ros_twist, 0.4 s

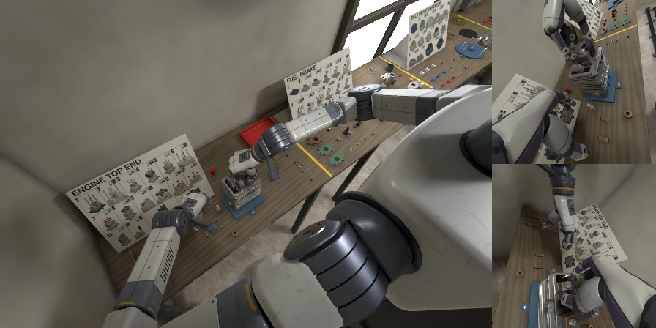R 427 127 224, 0 0 -100, 55 84 0, 16, tips 25 25 124, 21 67 125, 7 44 65, -10 40 58, -21 40 52. L 417 297 169, 0 0 -100, -67 74 0, 81, tips 15 2 124, 24 -95 125, 6 -95 125, -10 -40 66, -22 -39 59. Base. Camera 88 344 950, 44 -31 -84, -58 -82 0

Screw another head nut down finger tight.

right_twist: {linear: {x: -0.004, y: 0.002, z: 0.001}, angular: {x: 0.00, y: 0.00, z: 0.00}}
right_gripper: {position: 0.016}
right_thumb: {thumb_x: 0.000, thumb_y: 0.000, thumb_z: 0.000}
right_index: {index_x: 0.000, index_y: 0.000, index_z: 0.000}
right_middle: {middle_x: 0.000, middle_y: 0.000, middle_z: 0.000}
right_ring: {ring_x: 0.000, ring_y: 0.000, ring_z: 0.000}
right_little: {little_x: 0.000, little_y: 0.000, little_z: 0.000}
left_twist: {linear: {x: 0.000, y: 0.000, z: 0.000}, angular: {x: 0.00, y: 0.00, z: 0.00}}
left_gripper: {position: 0.082}
left_thumb: {thumb_x: 0.000, thumb_y: 0.000, thumb_z: 0.000}
left_index: {index_x: 0.000, index_y: 0.000, index_z: 0.000}
left_middle: {middle_x: 0.000, middle_y: 0.000, middle_z: 0.000}
left_ring: {ring_x: 0.000, ring_y: 0.000, ring_z: 0.000}
left_little: {little_x: 0.000, little_y: 0.000, little_z: 0.000}
cmd_vel: {linear: {x: 0.000, y: 0.000}, angular: {z: 0.000}}
